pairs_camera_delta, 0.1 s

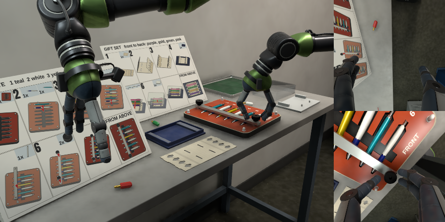R 292 13 1084, 5 94 34, 100 -2 -9, 37, tips 0 -27 146, 12 27 146, -12 26 147. L -148 54 618, 1 94 34, 57 27 -77, 126, tips 0 75 145, 12 -74 147, -12 -74 147. Base. Camera 449, -1 -94 -34

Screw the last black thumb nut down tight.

R: position x=+0 y=+0 z=+1 rotation rx=+0.0 ry=-0.7 rz=-0.2 grip=+1 thumb thumb_x=+0 thumb_y=+0 thumb_z=+0 index index_x=+0 index_y=+1 index_z=+0 middle middle_x=+0 middle_y=+0 middle_z=+0 | L: position x=+0 y=+0 z=+0 | base forward=+0 left=+0 turn_left=+0.0
